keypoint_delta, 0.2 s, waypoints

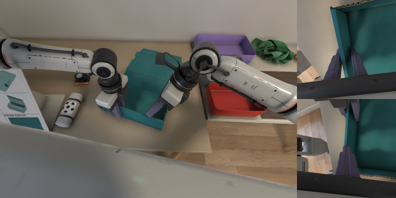R 6 437 215, -48 87 -12, 39 34 86, 0. L -119 506 252, -2 100 -5, 36 5 93, 22. Base. Head 12 58. Camera 543, 0 85 53, 100 0 0

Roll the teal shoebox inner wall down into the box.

R499516499502500497506503505 L500503501497500494500500502 B500500500
